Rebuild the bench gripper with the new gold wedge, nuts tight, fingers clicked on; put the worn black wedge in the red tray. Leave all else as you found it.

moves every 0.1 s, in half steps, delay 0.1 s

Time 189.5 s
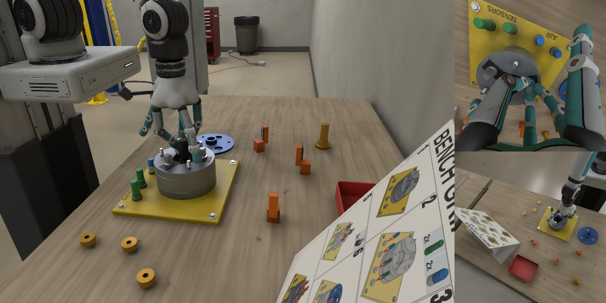C527 R469575404500600500571500570007t500488646i598468641m507508646r492510646l399467638e421426430

R498480499i502499498l507502504
R498470499l507502504
R497466501l507502504
R497476501
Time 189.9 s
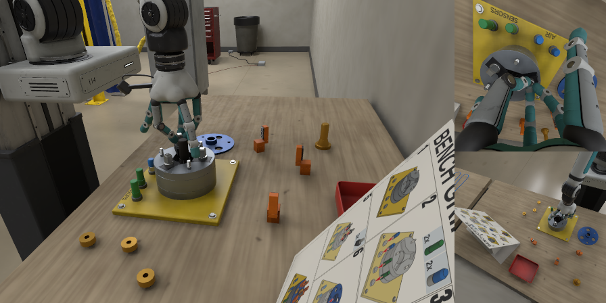C527 R469570404500600500571500570007t500488646i595469643m507508646r492510646l406469643e416424433

hold
hold
hold
hold
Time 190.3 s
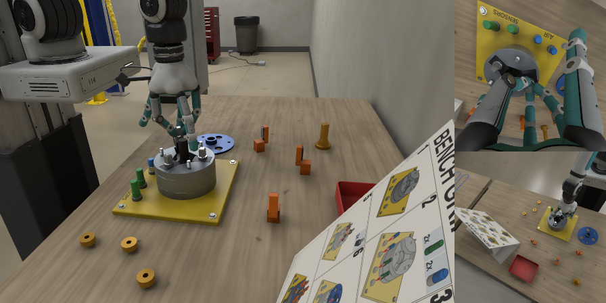C527 R469568404500600500571500570007t500488646i595469643m507508646r492510646l410470645e416423433

R498470499
R503444497500502500500
R530442490500516500500
R560454482500530500500
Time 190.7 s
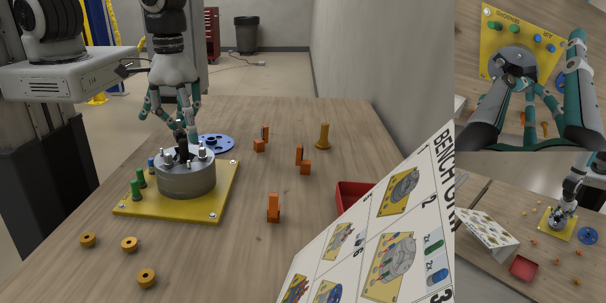C527 R470560403500600500573500568007t500488646i595469643m507508646r492510646l410470645e411422436

R586474475499540502500
R599492469498546499500
R604502469498546499500
R602506468498546499500m490491492l501501500
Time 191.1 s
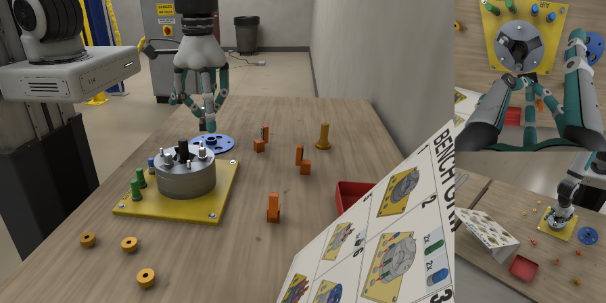C527 R490556398500600499591501542007t500488646i595469643m507508646r492510646l410470645e424427431

R597520470499546497500
R587540473499546497500
R568566479499546497500
R549586484497546497500
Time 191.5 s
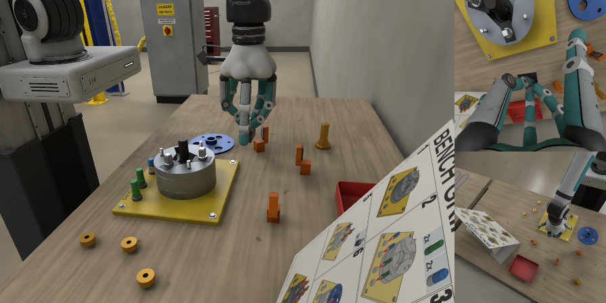C527 R509561392499600498599501512007t500488646i595469643m506509646r492510646l411471645e438434426

R529592492497546497500r510486490
R514590497497540497500
R503572497499526497500
R498548499499514497500
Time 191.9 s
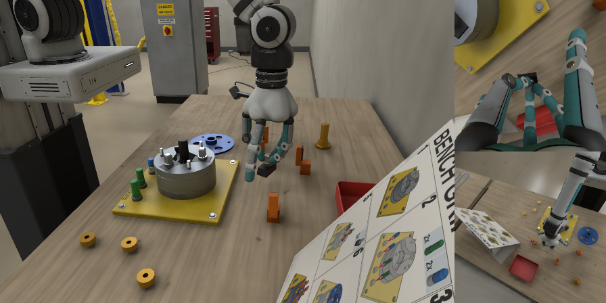C527 R518581390499600497598501478007t500489646i595469643m506509646r492510646l411471645e452446420

R496532499
R496522500
R497510501
hold
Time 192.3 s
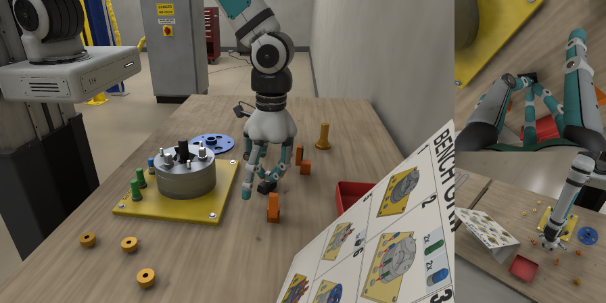C527 R518590390499600497596500472007t500489646i595469643m506509646r492510646l411471645e456451419

R498500499
Rm491492493r511486489
Rt499512493i504499497m493494495r508489492
Rt500504498i501500499m498498499r503496498
Rt500499500i501500500m500501500r500501500
hold
Rm500501500r499501500
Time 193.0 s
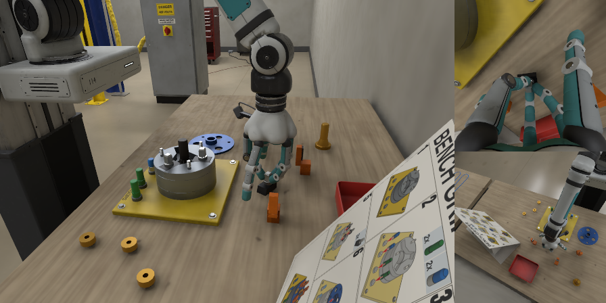C527 R518590390500600496596499472009t500487646i593470645m507509646r491510647l411471645e456451419

Rt500499500m501501500
Rt500497500i504499498m503504500r498502500l496499498
Rt500493500i508497495m505507500r496505500l489496494
Rt500493500i512496491m504506500r496506499l484495491
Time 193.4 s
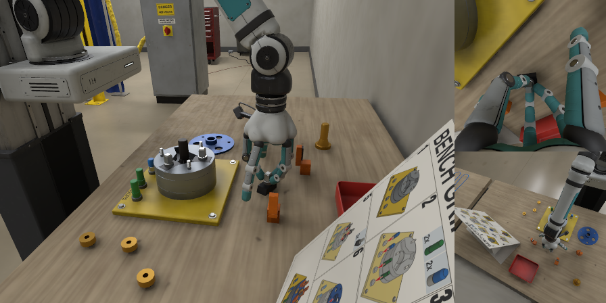C527 R518590390500600497596499472016t500483646i598468641m509512646r489513647l407470643e456451419

Rt500496500i508497494r498504500l485495490
Ri507498495r500502500l488496491
Ri506498495l492497493
Rl494498495
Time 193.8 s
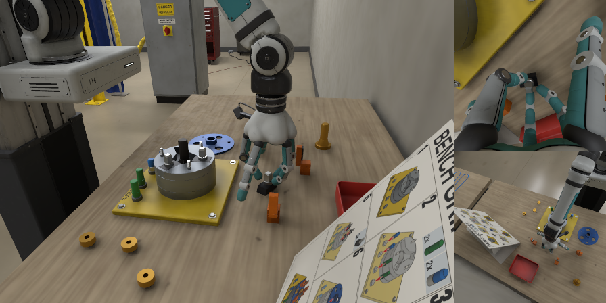C527 R518590390500600497596499472025t500479646i607465634m512516646r488517646l391465632e456451419

hold
Ri504499496
hold
R498488499
R498476499i503499497
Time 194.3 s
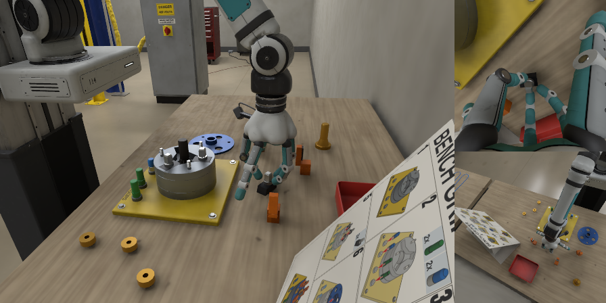C527 R518590390499600497596500472025t500479646i610464631m512516646r488517646l388464629e456451419

R496460500500502500500
R494446500500508500500
R487422499501522498500
R473408498503534499500
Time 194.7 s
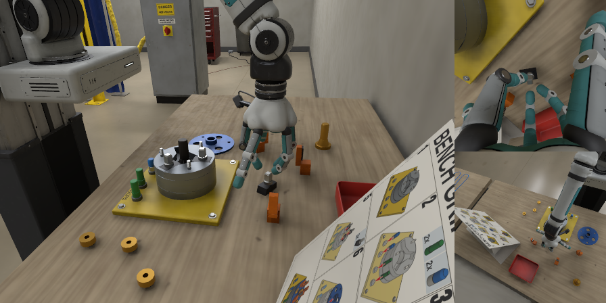C527 R517582390500600496595499469025t500479646i611464631m512516646r488517646l388464629e452446420

R446414495503540499500
R424432492503540499500
R407456492502540501500
R398478491502542501500
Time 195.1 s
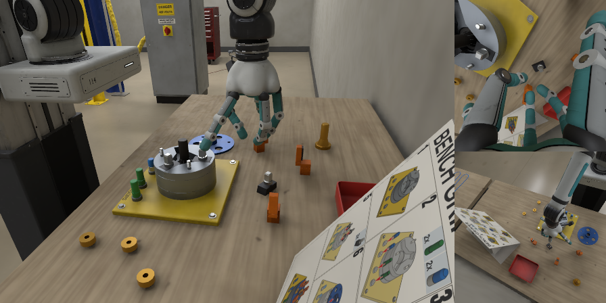C527 R504563389501600498580498440025t500479646i611464631m512516646r488517646l388464629e433432425

R395492490502542501500
R392498491502540501500
R392500491502540501500
R398502493502538501500
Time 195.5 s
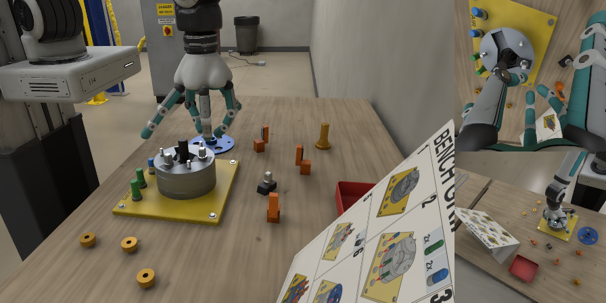C527 R481562387500600499557499418025t500479646i611464631m512516646r488517646l388464629e419426427

R425512495502532501500
R454522497499522502500
R477520498499510502500
R490508498
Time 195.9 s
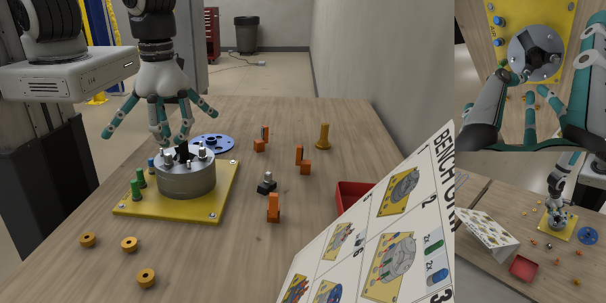C527 R467564386501600500539500408025t500479646i611464631m512516646r488517646l388464629e415424428

R494502500
hold
R498500499
hold
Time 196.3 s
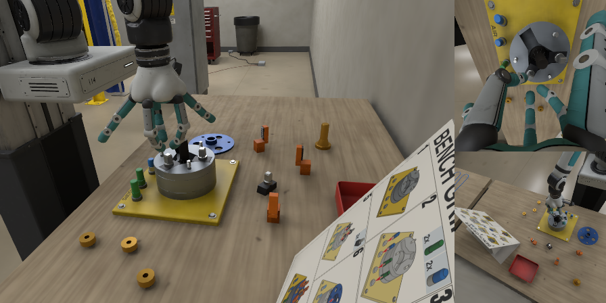C527 R465566386500600500538500408025t500479646i611464631m512516646r488517646l388464629e416425427

hold
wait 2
R498518499
R497536501
R500536500
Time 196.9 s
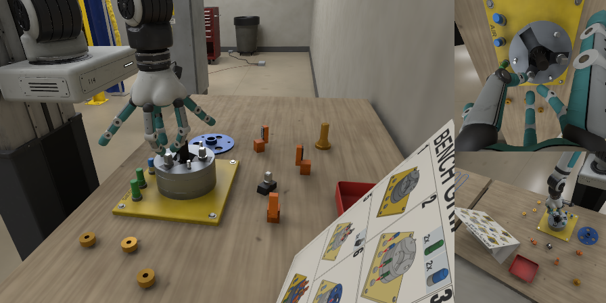C527 R465570386500600500538500408025t500479646i611464631m512516646r488517646l388464629e418426425

R500528500
R498518499
R497510501
hold
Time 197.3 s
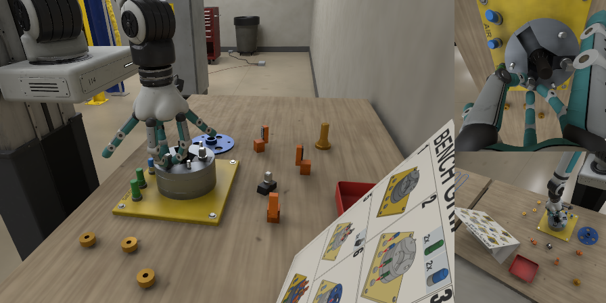C527 R465575386500600500538500408025t500479646i611464631m512516646r488517646l388464629e422428422

hold
R498498499
hold
Rt500501500i501499498r500499500
Rt500504500m498497500r502497500
Rt500504500
Rt500504500r503497500
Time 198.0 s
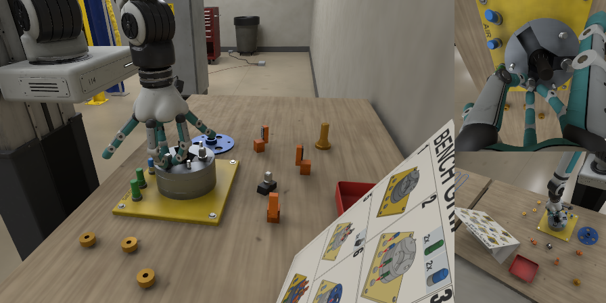C527 R465575386500600500538500408022t500481646i609464632m511515646r489516646l388464629e422428422

Rt500504500m497497500r503496500
Rt500504500i504499496m498497500
Rt500504500m498497500r503496500
Rt500499500m497496500r503496500
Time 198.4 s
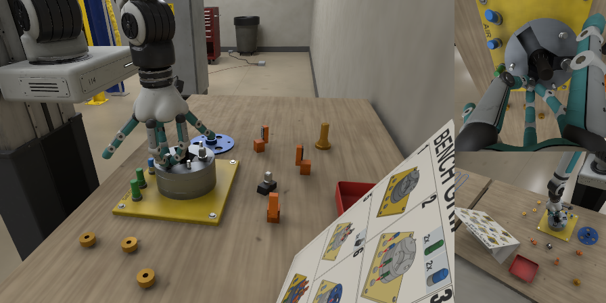C527 R465575386500600500538500408013t500486647i609464633m509512646r491512647l388464629e422428422

Rt500499500r500499500
Rt500504498m499498499r502497498
Rt500512494i502500498m496494495r505493495l504501504
R498498499t500515493i498501502m495492494r507491494l506502505
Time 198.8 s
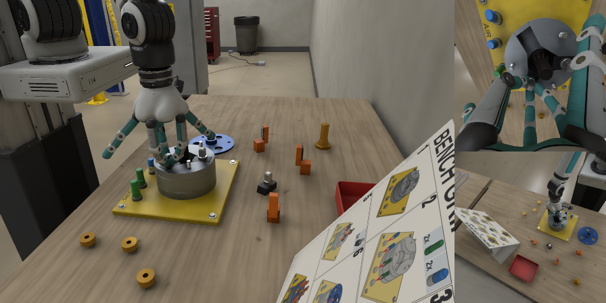C527 R465575386500600500538500408010t500487646i608465633m508511647r492510647l388464630e422428422

R498494499t500512493i496502504m494492494l506502505
R498486499t500511494i495501504m494491494l506502505
R497478501i495501503l506502505
R497470501i496501503l506502505
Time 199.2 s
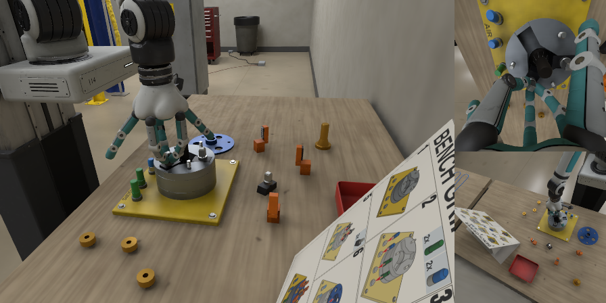C527 R465572386500600500538500408008t500488646i603467638m508511646r493509646l395466636e420427424

R498466499t500511493i497501502m493490493r507492494l506502504
R498476499t500513492i496502503m492489492r508491493
Rt500515491i498501502m491488491r509490492
R500498500i498501501m491487490l504501502
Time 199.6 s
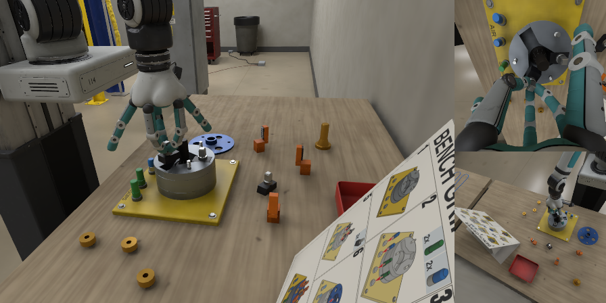C527 R465568386500600500538500408008t500489646i599468641m508511646r493509646l402468641e417425426

Ri500500499l505502503
Rt500515491r509490492l505502503
Rl504501502
R497486501
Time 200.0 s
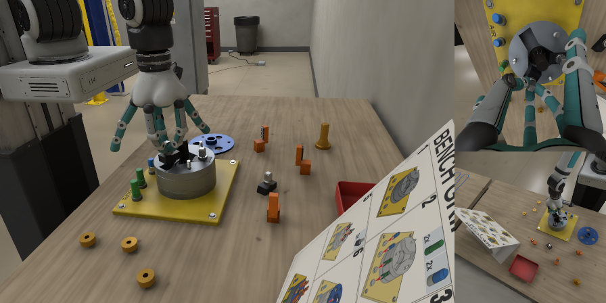C527 R465568386500600500538500408007t500489646i595469643m508511646r493509646l407470643e417425426

R497462501l503501501
R501446487500504500500
R505444464500510500500l503501501
R509458437501518498500
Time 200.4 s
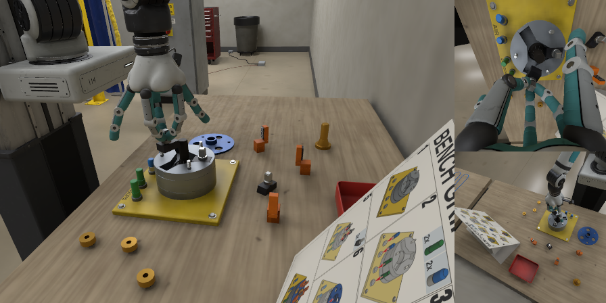C527 R466558382500600500535500406007t500489646i594469643m508511646r493509646l410471645e412423430

R513480415501522498500
R516500406500524500500
R517508404500526500500
R514524411501526498500r510491492
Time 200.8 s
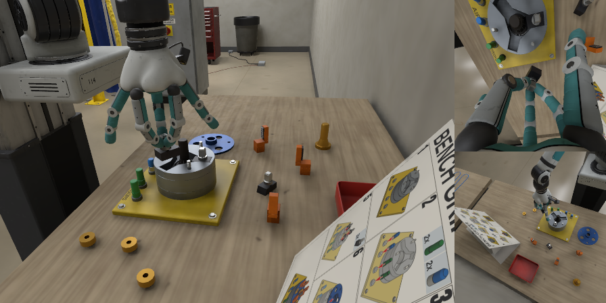C527 R469556365501600500520500402007t500489646i594469644m508511646r493509646l411471645e416426423

R511548425499524497500
R509570443499524497500
R505584464499526497500
R503588480499524497500
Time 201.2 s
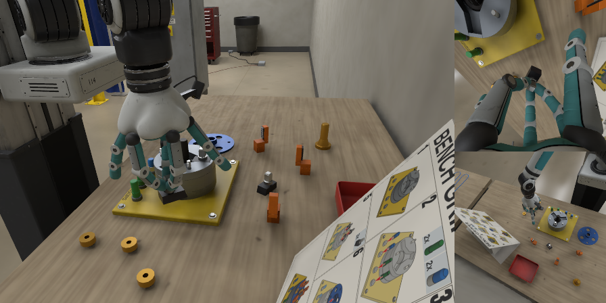C527 R472571349502600501497501400007t500489646i594469644m508511646r494509646l411471645e426437405

R501582492499522497500
R499566497499516497500m490486490r509491493
R497546501
R497530503498502499500
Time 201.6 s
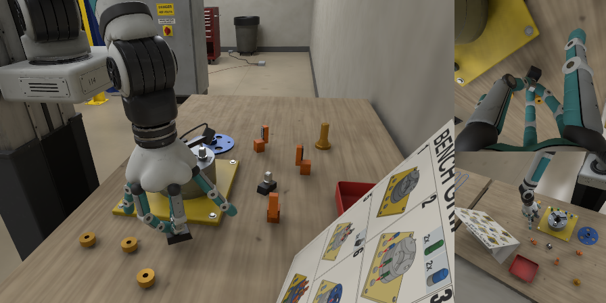C527 R473586347503600501486501401007t500489646i594469644m508511646r494509646l411471645e431443398

R497522503
R499512502
R499504502
hold
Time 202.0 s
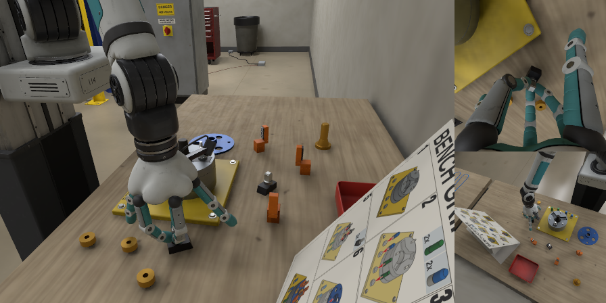C527 R473590347504600500485501401007t500489646i594469644m508511646r494509646l411471645e433446396

hold
Rt500507496i503499498m495493495r505496497
Rt500499500i501500500m500499500r500499500
Rm500501500r500501500
Rm500501500r500501500
Rt500500499m500501500r500501500
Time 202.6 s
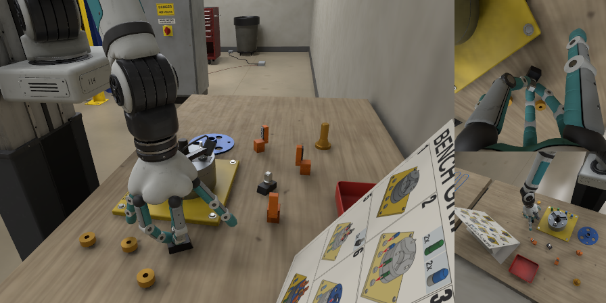C527 R473590347504600500485501401010t500487646i595470643m509512647r493510646l411471645e433446396

Rt500499500m501501500r499502500l498499499
Rt500494500i504498497m503504500r497505500l494498497
Rt500492501i510496493m505506500r495507500l487496493
Ri512496491l487496492
Rt500497500i512496491m502502500r498503500l487496491
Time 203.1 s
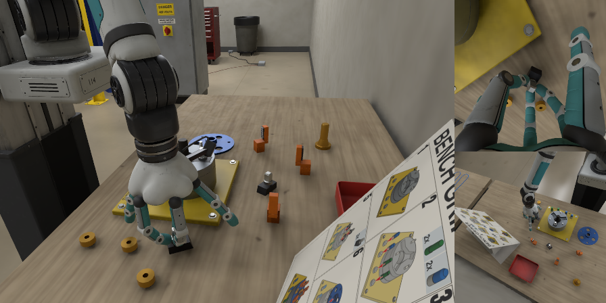C527 R473591347503600500486501401019t500482646i598468641m511515646r490514646l405469642e433446395

R497498501i508498493m499500500l489496492
Ri507498494m499499500l492497494
Ri506498494l494498495
Ri504499496
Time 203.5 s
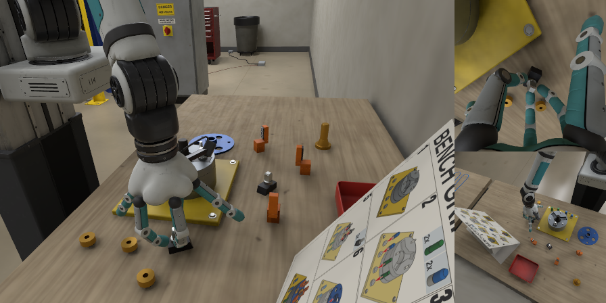C527 R473591347504600500486501401025t500479646i608465634m512517646r488517646l390464632e433446395

Ri503499497
Ri504499496
Ri504499496
R499498502i504499496
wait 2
R497488501
